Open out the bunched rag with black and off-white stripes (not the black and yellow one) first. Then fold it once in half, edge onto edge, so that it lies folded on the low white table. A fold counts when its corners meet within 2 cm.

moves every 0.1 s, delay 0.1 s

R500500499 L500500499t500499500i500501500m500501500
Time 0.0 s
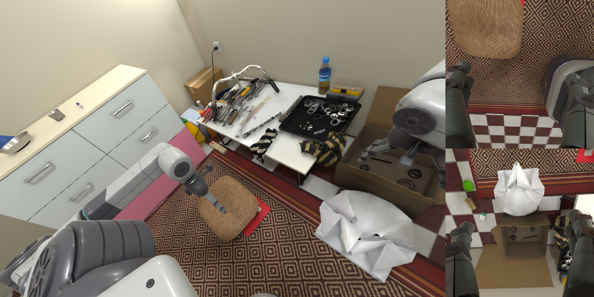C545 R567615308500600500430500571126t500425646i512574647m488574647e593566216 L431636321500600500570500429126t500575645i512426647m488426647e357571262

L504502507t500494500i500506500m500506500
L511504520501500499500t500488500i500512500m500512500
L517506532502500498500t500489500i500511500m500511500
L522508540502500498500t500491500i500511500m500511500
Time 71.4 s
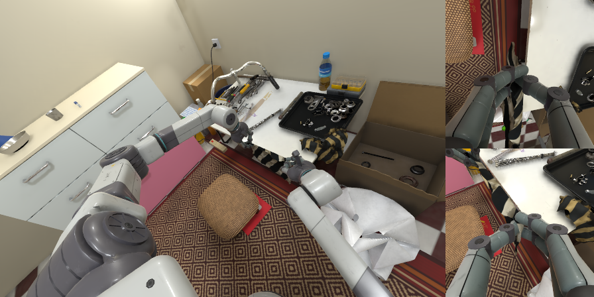C545 R509657352478557579596500527000t500496645i512502647m488506645e539618212 L472657390518597518569474568000t500501644i512503644m488497648e392574322

hold
hold
hold
hold
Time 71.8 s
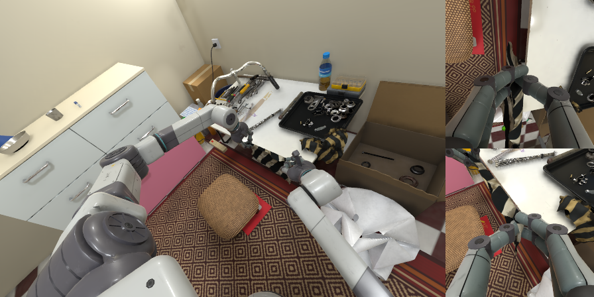C545 R509657352478557579596500527000t500496645i512502647m488506645e539618212 L472657390518597518569474568000t500501644i512503644m488497648e392574322

hold
hold
hold
hold
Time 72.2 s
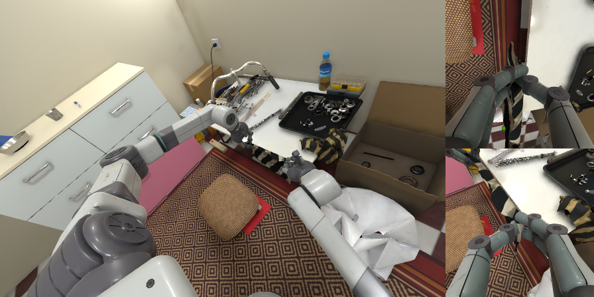C545 R509657352478557579596500527000t500496645i512502647m488506645e539618212 L472657390518597518569474568000t500501644i512503644m488497648e392574322

hold
hold
hold
hold
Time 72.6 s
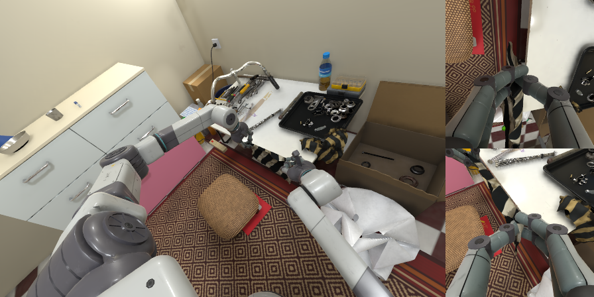C545 R509657352478557579596500527000t500496645i512502647m488506645e539618212 L472657390518597518569474568000t500501644i512503644m488497648e392574322

hold
hold
hold
hold
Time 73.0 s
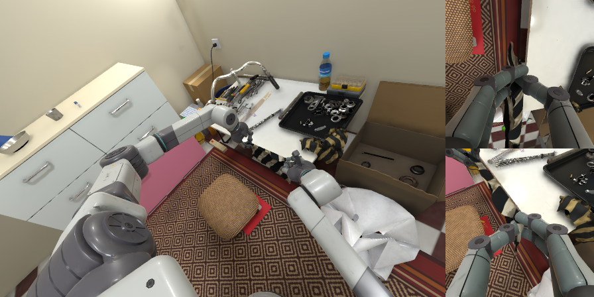C545 R509657352478557579596500527000t500496645i512502647m488506645e539618212 L472657390518597518569474568000t500501644i512503644m488497648e392574322

hold
hold
hold
hold
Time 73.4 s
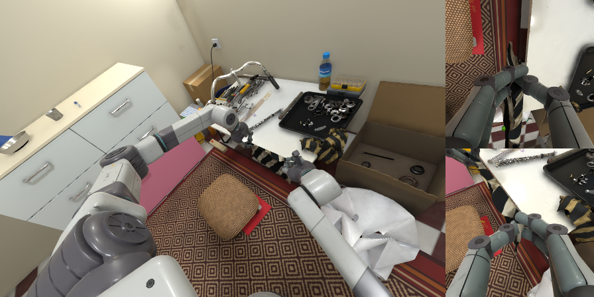C545 R509657352478557579596500527000t500496645i512502647m488506645e539618212 L472657390518597518569474568000t500501644i512503644m488497648e392574322

hold
hold
hold
hold
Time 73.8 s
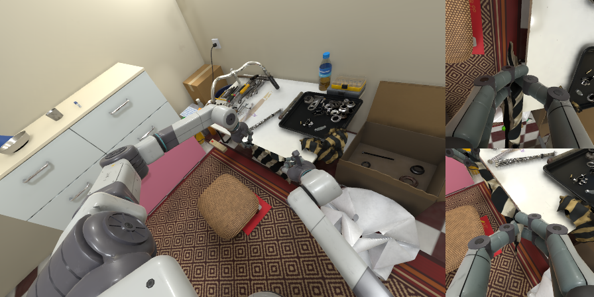C545 R509657352478557579596500527000t500496645i512502647m488506645e539618212 L472657390518597518569474568000t500501644i512503644m488497648e392574322

hold
hold
hold
hold
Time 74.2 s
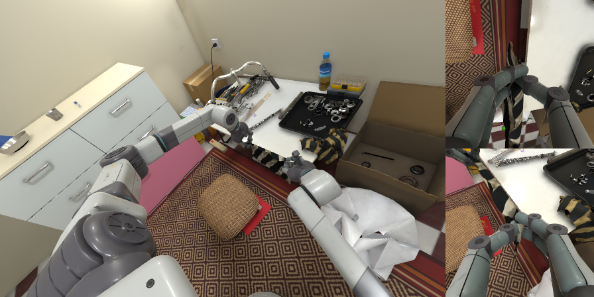C545 R509657352478557579596500527000t500496645i512502647m488506645e539618212 L472657390518597518569474568000t500501644i512503644m488497648e392574322

hold
hold
hold
hold
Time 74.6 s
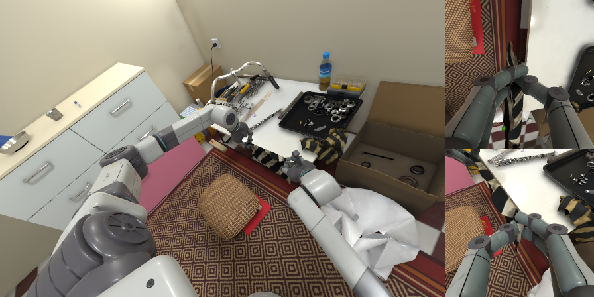C545 R509657352478557579596500527000t500496645i512502647m488506645e539618212 L472657390518597518569474568000t500501644i512503644m488497648e392574322

hold
hold
hold
hold
